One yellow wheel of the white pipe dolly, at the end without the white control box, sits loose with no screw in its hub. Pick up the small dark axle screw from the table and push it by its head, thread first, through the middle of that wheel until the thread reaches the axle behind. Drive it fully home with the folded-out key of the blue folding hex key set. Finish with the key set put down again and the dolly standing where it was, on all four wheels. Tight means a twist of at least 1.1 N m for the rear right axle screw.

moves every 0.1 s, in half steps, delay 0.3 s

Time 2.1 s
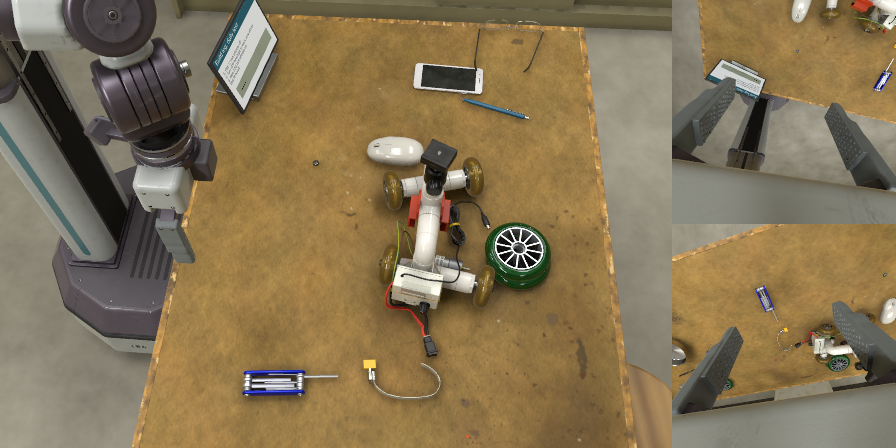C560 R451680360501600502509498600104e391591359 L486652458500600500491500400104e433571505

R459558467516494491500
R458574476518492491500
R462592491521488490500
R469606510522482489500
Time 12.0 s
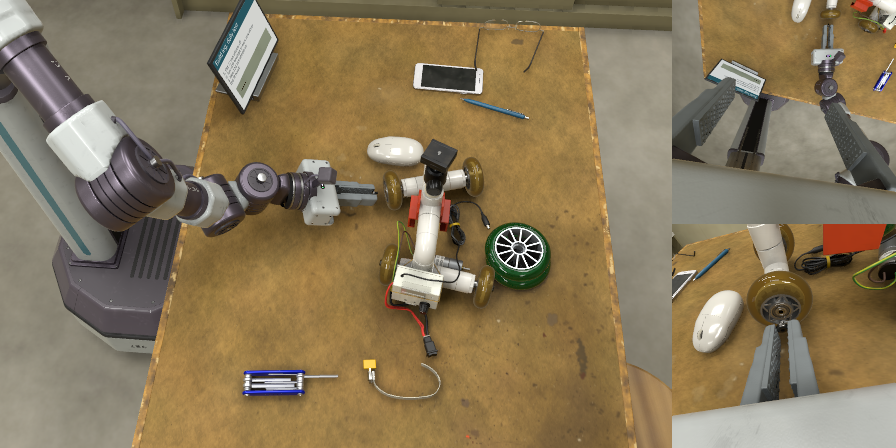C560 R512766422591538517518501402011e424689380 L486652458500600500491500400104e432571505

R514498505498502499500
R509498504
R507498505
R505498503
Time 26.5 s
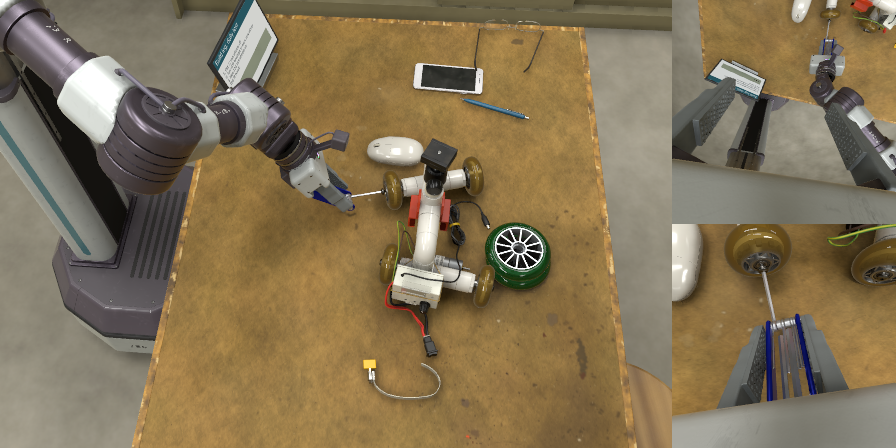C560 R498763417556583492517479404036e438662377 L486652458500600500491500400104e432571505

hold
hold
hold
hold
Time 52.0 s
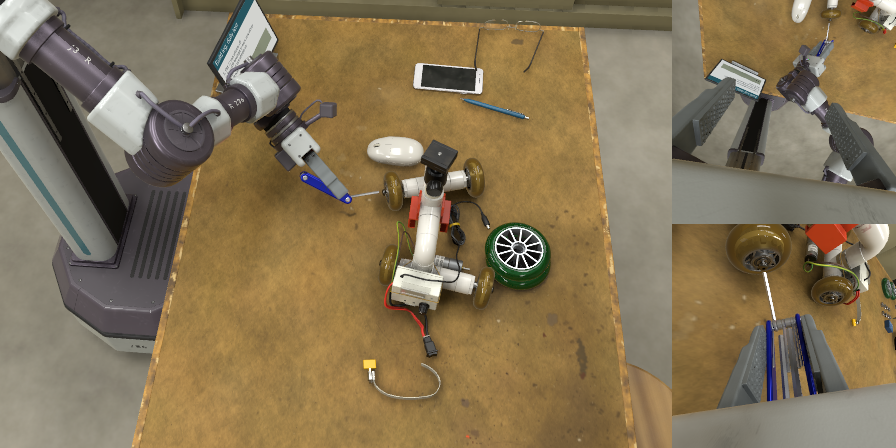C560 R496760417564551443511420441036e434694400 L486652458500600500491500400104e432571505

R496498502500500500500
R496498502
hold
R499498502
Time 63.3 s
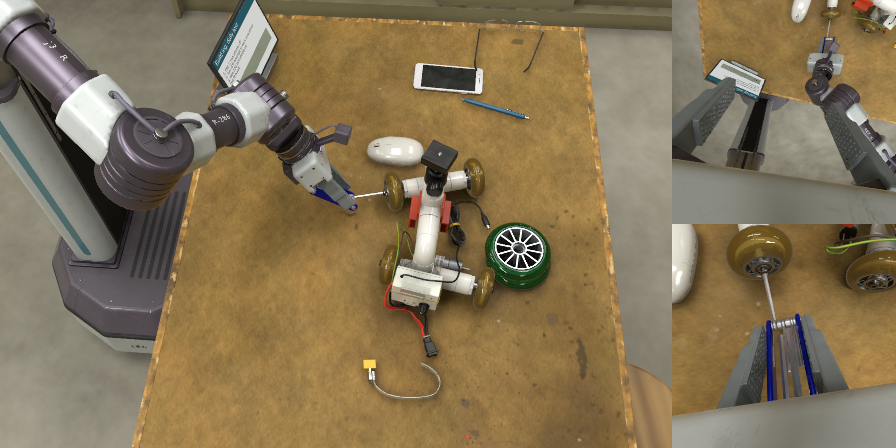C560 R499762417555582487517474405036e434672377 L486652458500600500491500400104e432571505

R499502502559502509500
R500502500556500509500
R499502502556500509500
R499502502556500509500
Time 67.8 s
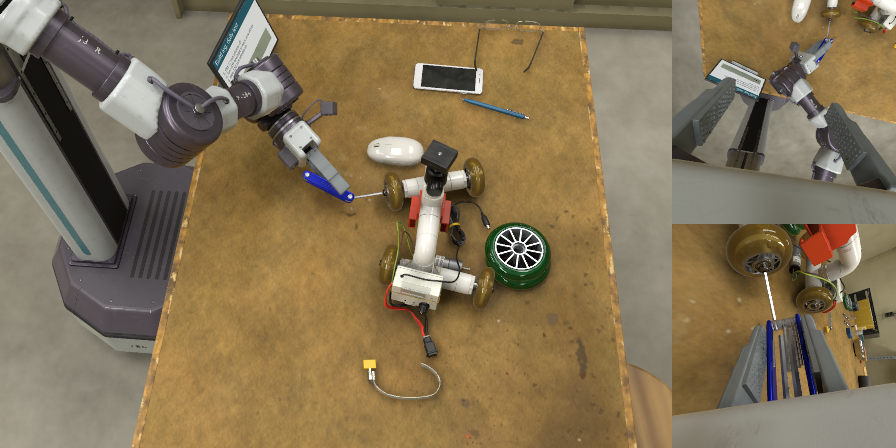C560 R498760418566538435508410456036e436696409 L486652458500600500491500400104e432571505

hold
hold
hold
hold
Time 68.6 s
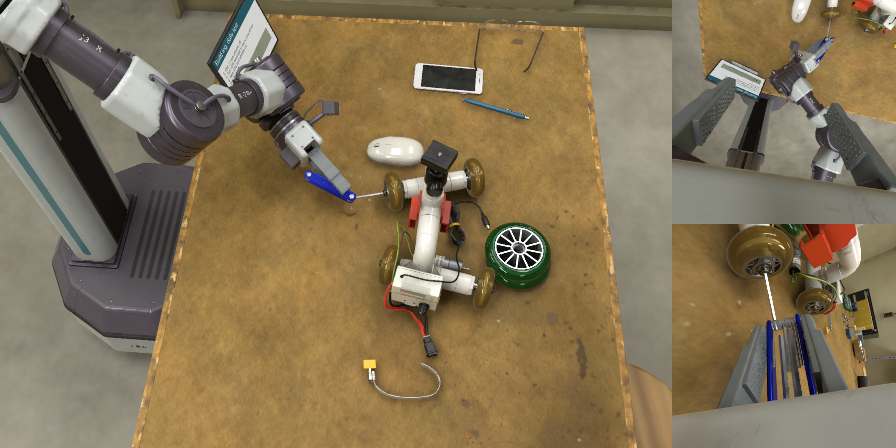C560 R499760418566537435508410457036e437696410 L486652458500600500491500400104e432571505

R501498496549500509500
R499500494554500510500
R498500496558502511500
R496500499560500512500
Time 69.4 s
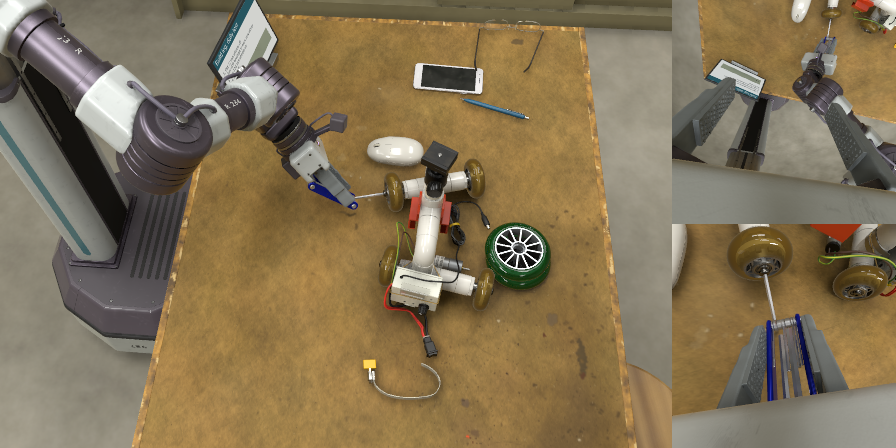C560 R499761416559575471515455412036e439676385 L486652458500600500491500400104e432571505

R500500500559498509500
R499500502559500509500
R499500502558500511500
R499500502558500511500
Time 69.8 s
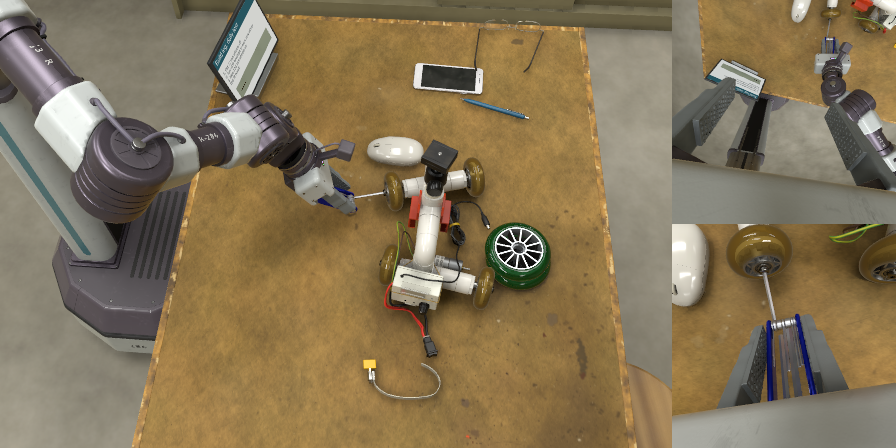C560 R499762416553585504518494402036e430668371 L486652458500600500491500400104e432571505

R499502502556500509500
R498502503556502509500
R498502503556502509500
R499502502556500509500
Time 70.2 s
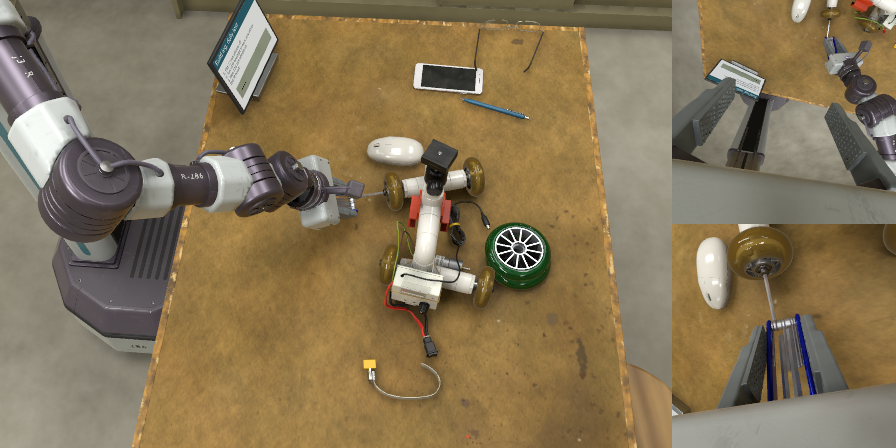C560 R499763417547580538517535408036e421668364 L486652458500600500491500400104e433571505

R498502503554500510500
R497500505549500509500
R497498505537500506500
R495498504525500505500
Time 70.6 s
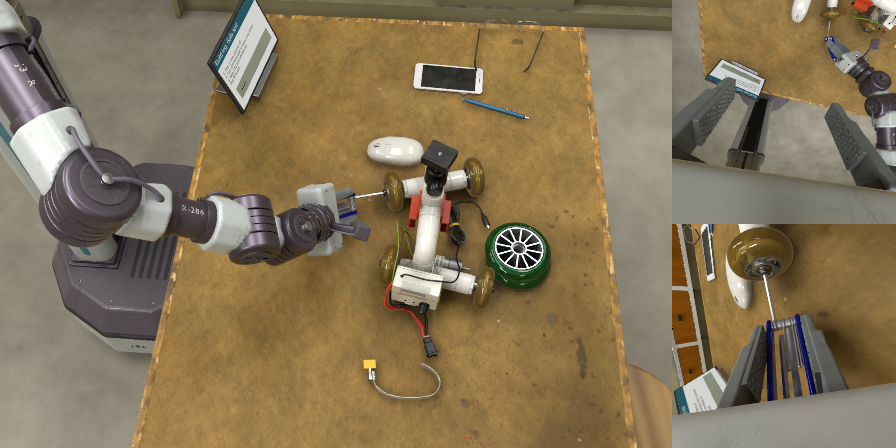C560 R499764417542561567513569429036e419675366 L486652458500600500491500400104e433571505

R493498503
R489496502502502501500
R486496500496500499500
R486496500491500499500
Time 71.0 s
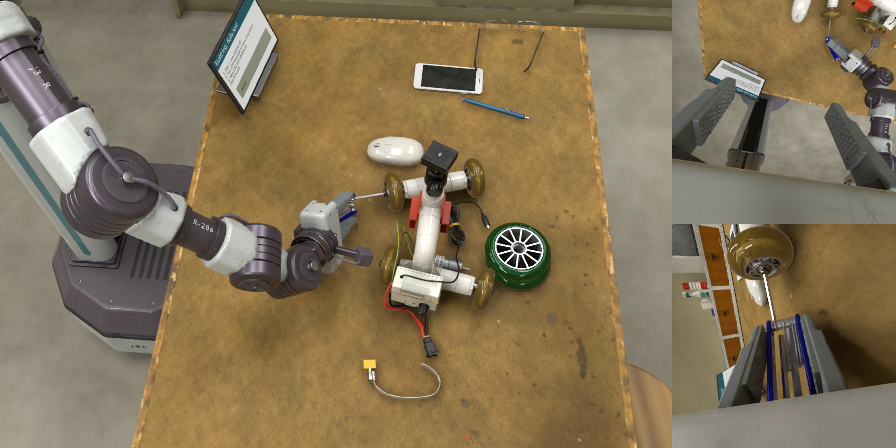C560 R499764417539545580510584447036e421684373 L486652458500600500491500400104e433571505

R488496499481500496500
R491494499466500494500
R496494499442500489500
R496492499422500486500
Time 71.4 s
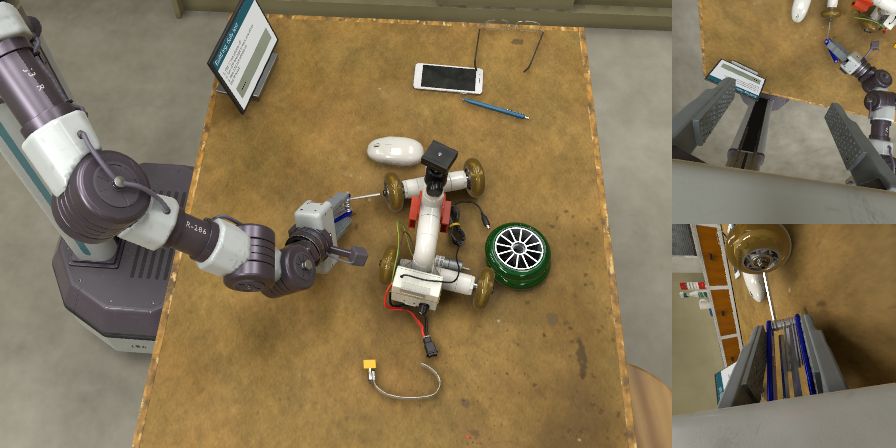C560 R497764416540548578510582444036e419683371 L486652458500600500491500400104e432571505

R494490501409500484500
R496490499406500485500
R497490501403500482500
R499490502402500484500e581502562
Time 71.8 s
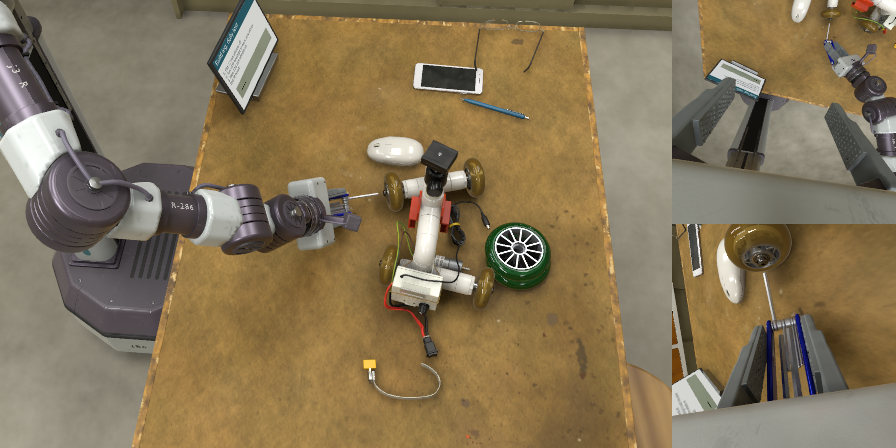C560 R496764416544570557514557419036e416673363 L486652458500600500491500400104e433571505

R498492503399500482500
R502488504397500481500e582574628
R503488509395500480500e542628652
R501490513401500481500e505642656
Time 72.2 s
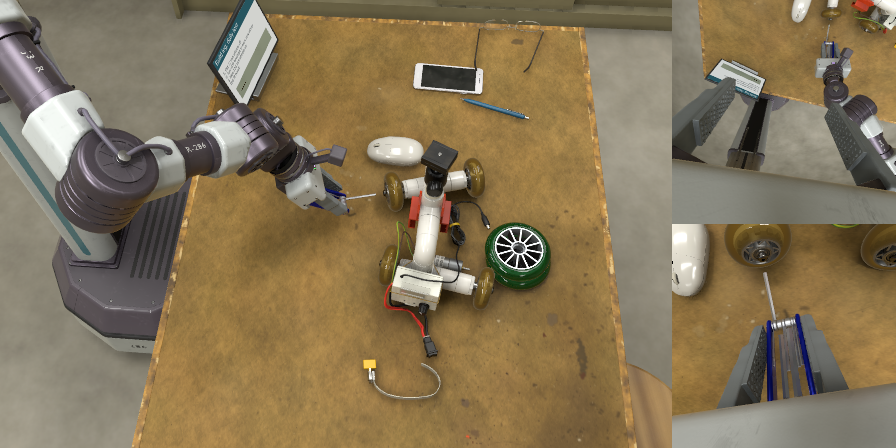C560 R495762416554584497518485403036e426669368 L486652458500600500491500400104e433571505

R494496513415502483500e491612637
R490498510434502487500
R494498505460502492500
R495500504481502496500
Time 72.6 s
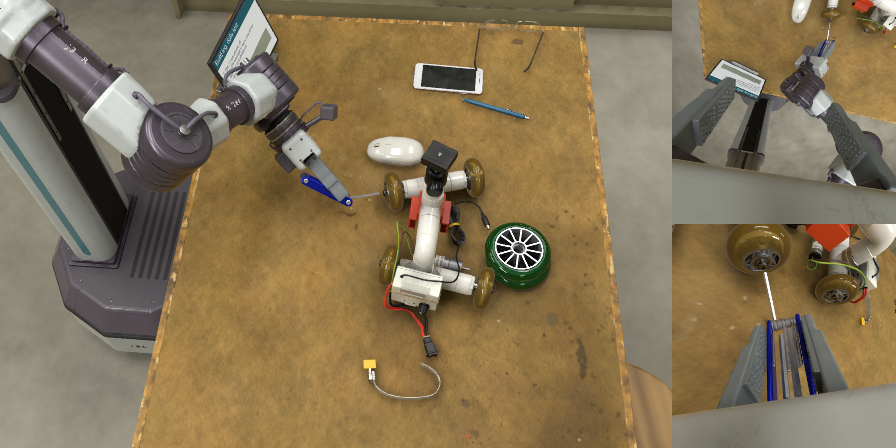C560 R497760417564556447513424436036e435689394 L486652458500600500491500400104e433571505

hold
R496498502500500500500
R497498501
hold
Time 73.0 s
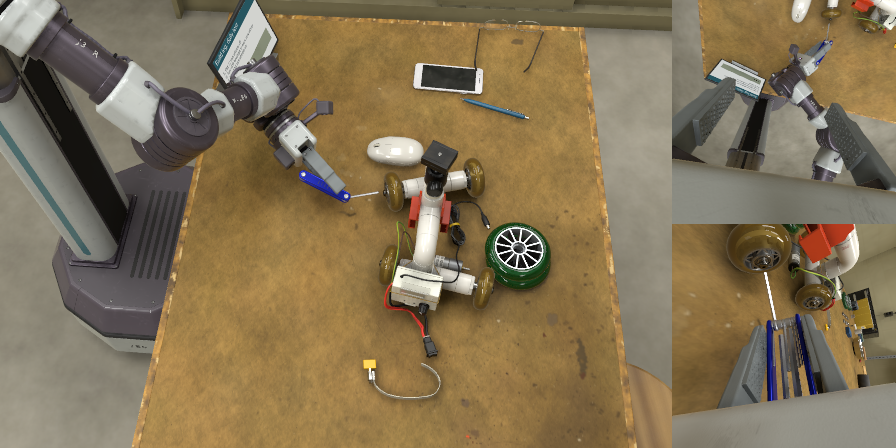C560 R496760418566537434508410457036e435698408 L486652458500600500491500400104e432571505

hold
R501496503
R504496501
R506496502
R504498501
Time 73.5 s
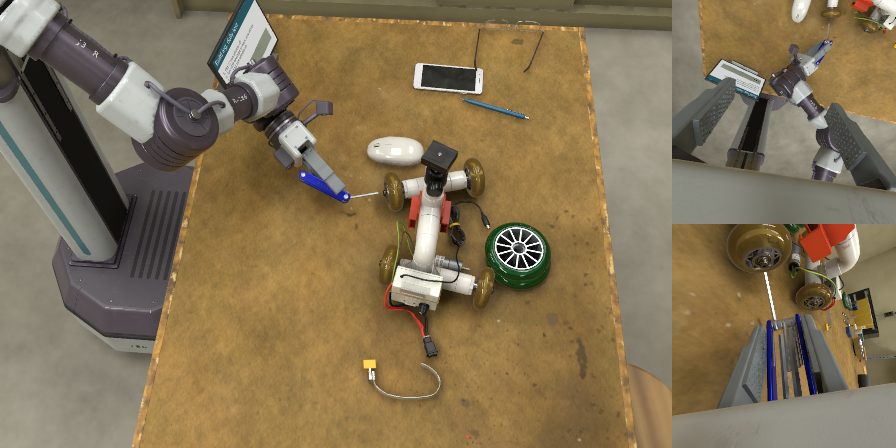C560 R496760418566537435508410457036e435698408 L486652458500600500491500400104e432571505

R502498501
R502496501
R502496504
R502496504
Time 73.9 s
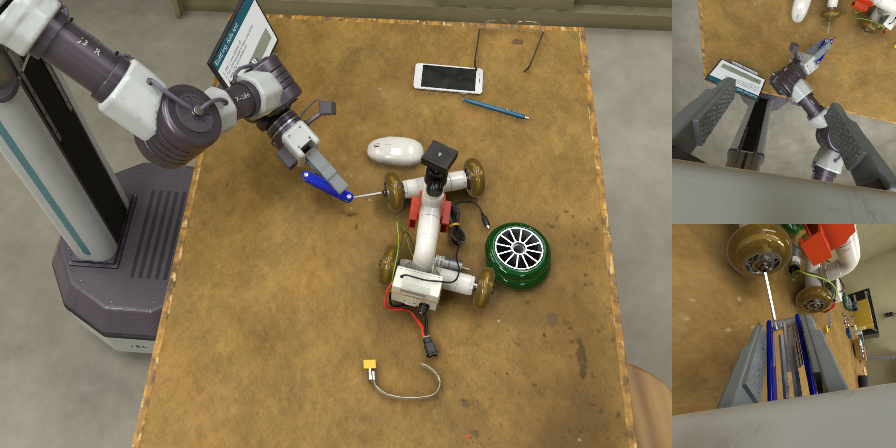C560 R497760418566537435508410457036e436697409 L486652458500600500491500400104e432571505

hold
hold
hold
hold
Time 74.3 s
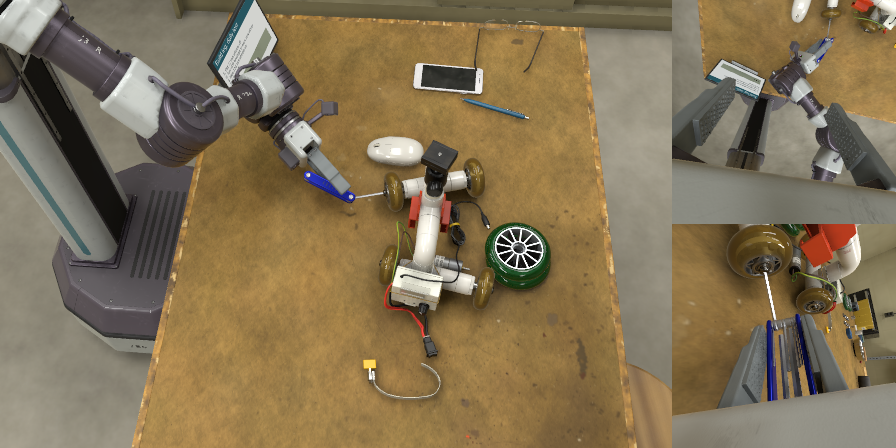C560 R498760418566537435508410457036e437696409 L486652458500600500491500400104e432571505

hold
R499494502
hold
hold
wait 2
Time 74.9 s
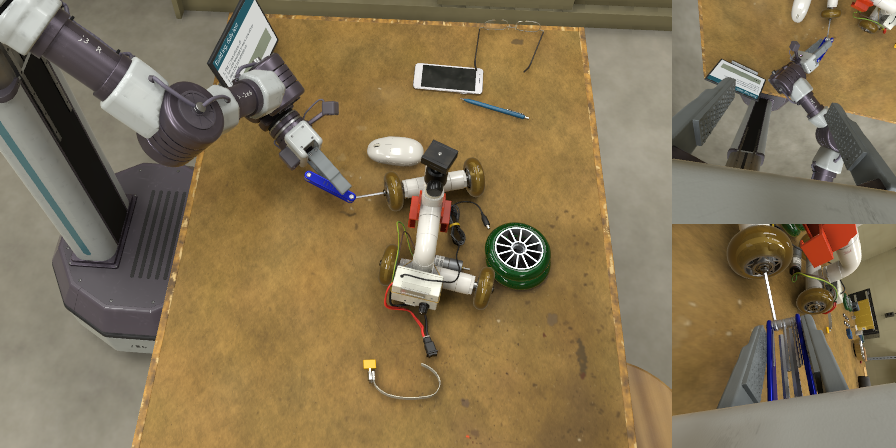C560 R498760418566538435508410456036e437696409 L486652458500600500491500400104e432571505

hold
R499494502507500500500
R501496503516500501500
R500496500529500503500
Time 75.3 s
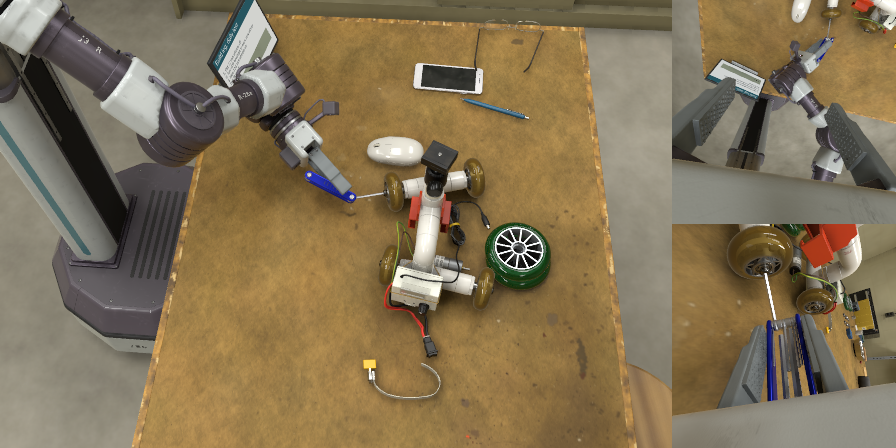C560 R499760417566538435508410456036e437696409 L486652458500600500491500400104e432571505

R499498497542502506500
R501498496550502508500
R501498496555502508500
R497498498556500509500
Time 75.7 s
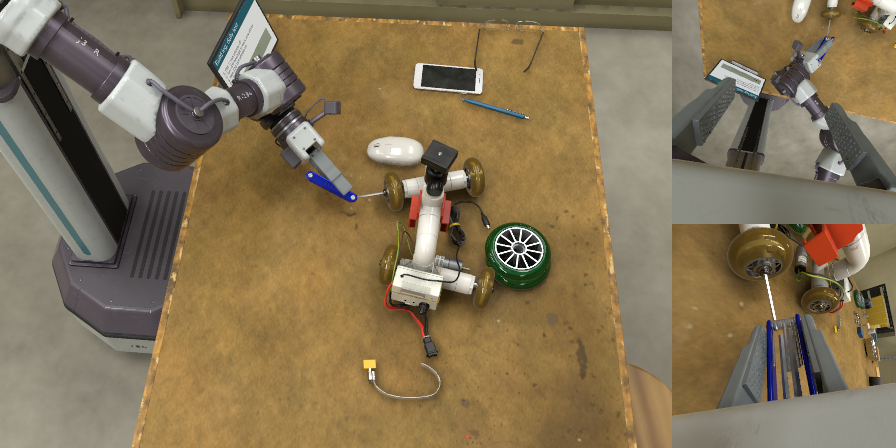C560 R499760418565546439510416447036e437694405 L486652458500600500491500400104e432571505

R497500498558500511500
R496502499558500511500
R497500501558500511500
R496500502558500511500
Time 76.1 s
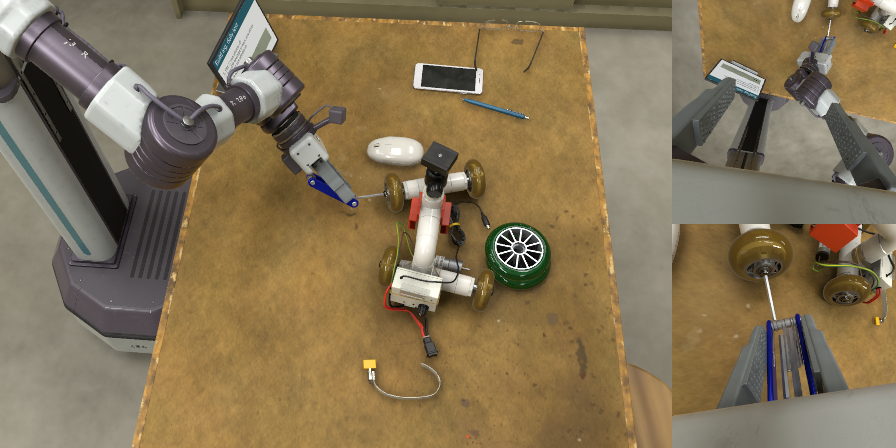C560 R499761416561569460514442420036e438681389 L486652458500600500491500400104e432571505

R499500502558498511500
R499502502558498511500
R497502501558500511500
R497502501558500511500
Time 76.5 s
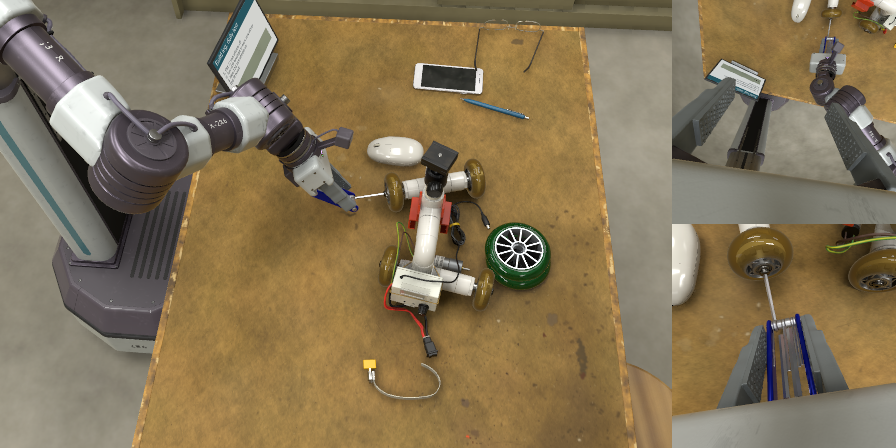C560 R499761416555583491517478404036e432669373 L486652458500600500491500400104e432571505

R497502501559500509500
R499502502559500509500
R496502502558502511500
R496502502555502511500
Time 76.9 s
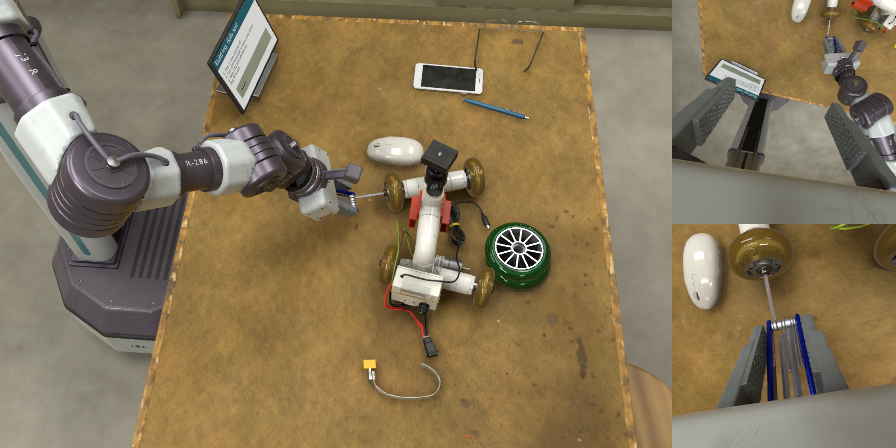C560 R499762416548584526518519403036e423668365 L486652458500600500491500400104e432571505

R498502503555500511500
R498502503552500509500
R498502503549500509500
R498500503539502507500
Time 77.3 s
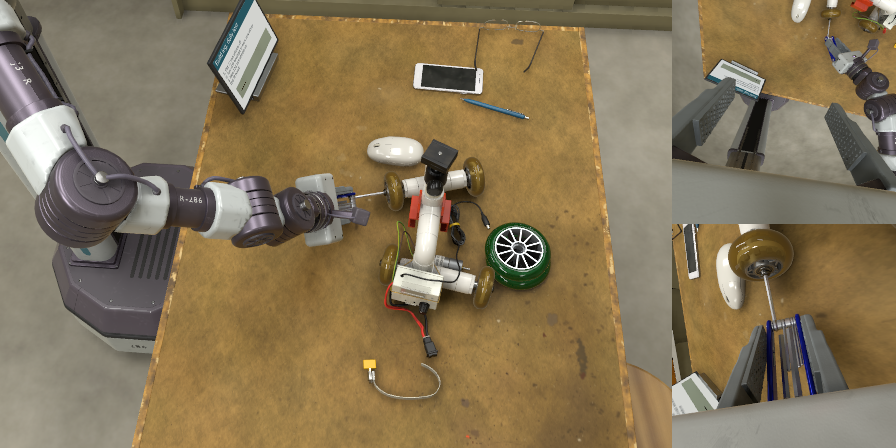C560 R499763416544572554515553417036e419673365 L486652458500600500491500400104e432571505

R495498504525502505500
R491496503
R489496502500500500500
R487496501496500499500
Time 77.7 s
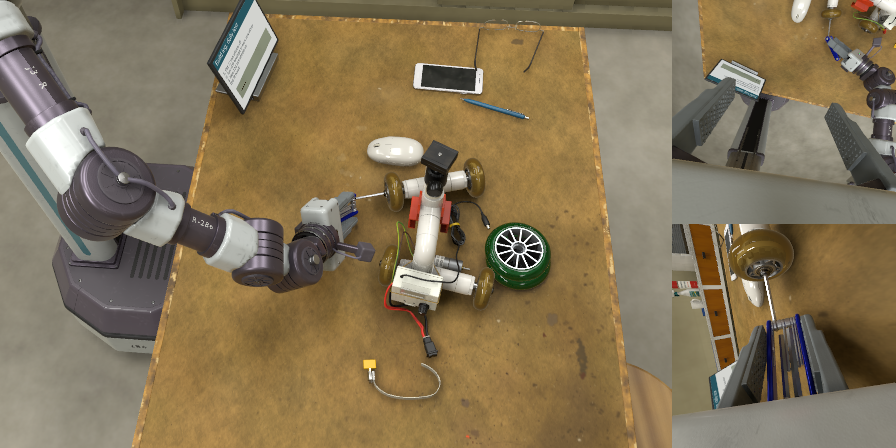C560 R499764416539549578511582444036e421683372 L486652458500600500491500400104e432571506

R486496500491500499500
R487496498482500498500
R491494499467498495500
R494494501445498489500
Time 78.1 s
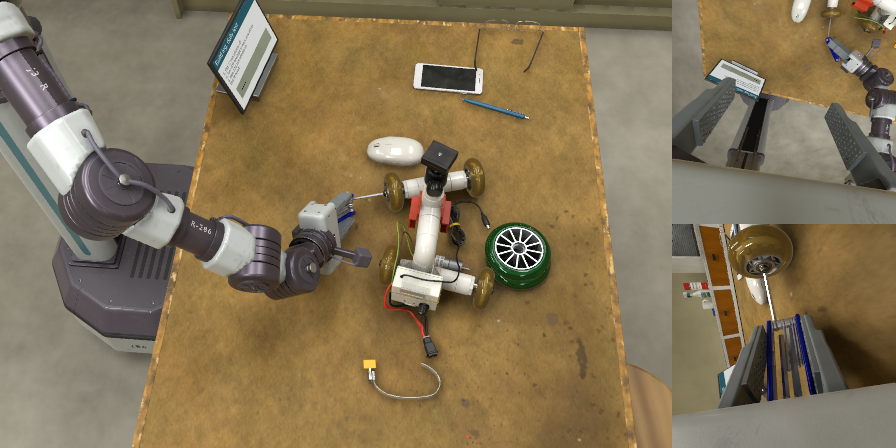C560 R498764416539546579510584446036e420684372 L486652458500600500491500400104e432571505

R496492502425500485500
R496490502412500484500
R496488499408500483500
R497490501405500484500
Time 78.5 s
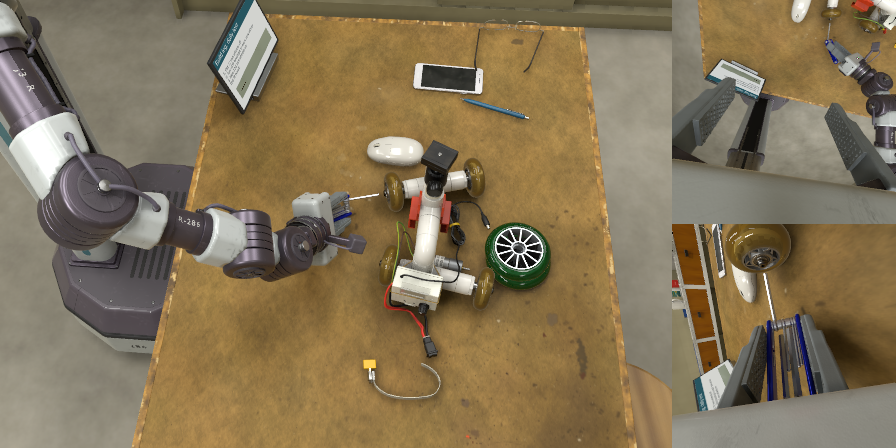C560 R497764416541562567513569429036e417677365 L486652458500600500491500400104e432571505

R498492503402500484500
R498492503400500483500
R499490504397500481500
R503488509396500478500e554612655
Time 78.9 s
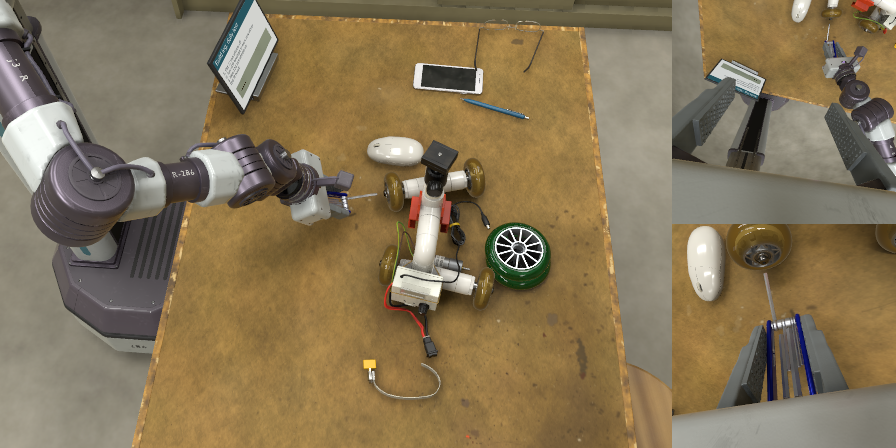C560 R496762416550584519518512402036e421669364 L486652458500600500491500400104e432571505

R503490514398502479500e513642662
R494496513412502484500e491618641
R490498510431502487500
R495496507456500490500
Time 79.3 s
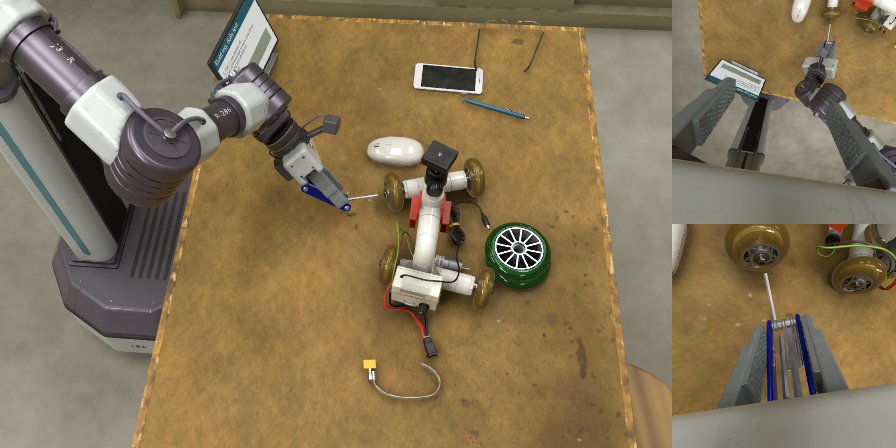C560 R497760416561570464516444419036e436680385 L486652458500600500491500400104e432571505

R496498502479502495500
hold
R496500502
hold
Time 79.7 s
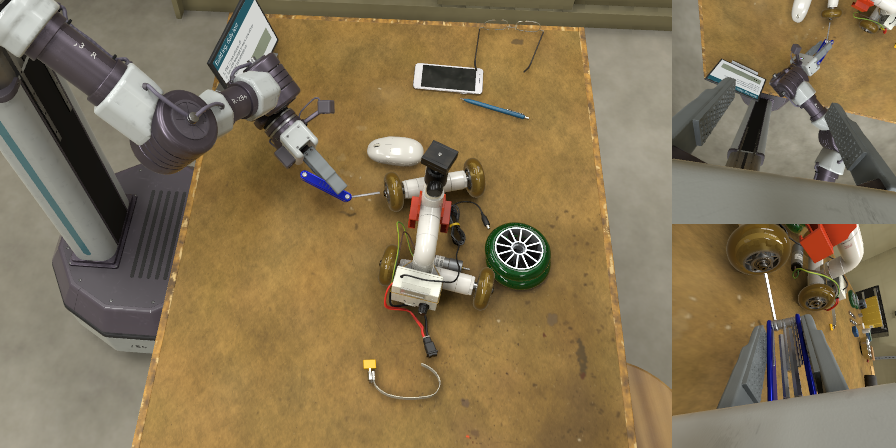C560 R497760418566539436508411455036e435697407 L486652458500600500491500400104e432571505

hold
hold
R502498501500498500500
R504496501500496500500
R504496501
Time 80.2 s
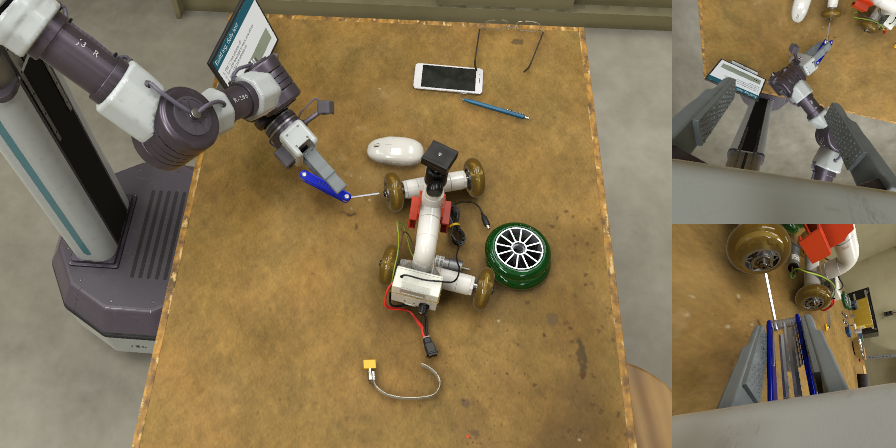C560 R496760418566537434508410457036e435698409 L486652458500600500491500400104e432571505

R502498501
R503496502499500497500
R503496502
R502496504
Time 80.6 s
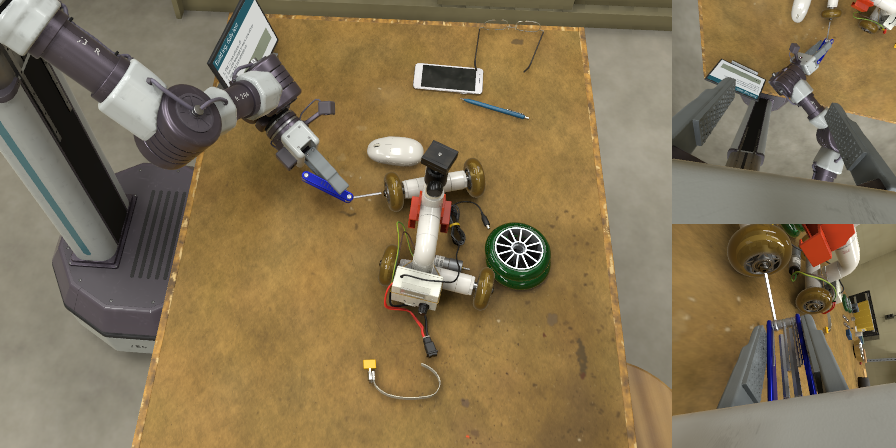C560 R497760418567537436508410457036e436696408 L486652458500600500491500400104e432571505

R502496504
hold
hold
hold
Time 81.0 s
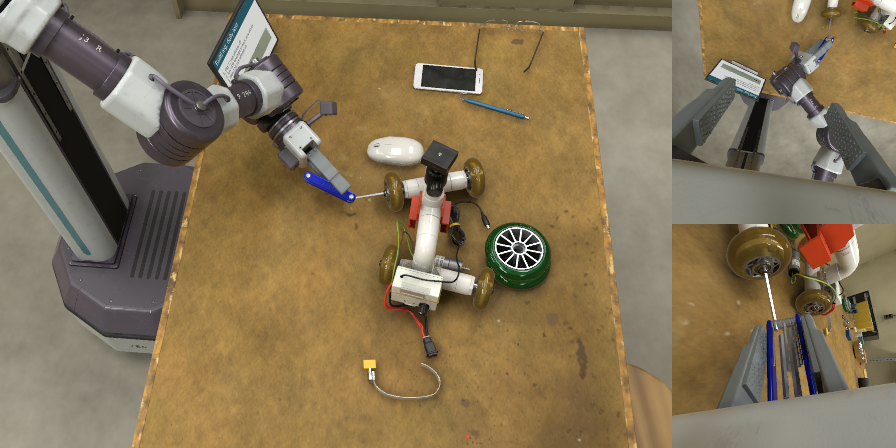C560 R498760418567537435507410457036e437696409 L486652458500600500491500400104e432571505

hold
hold
hold
R496496502
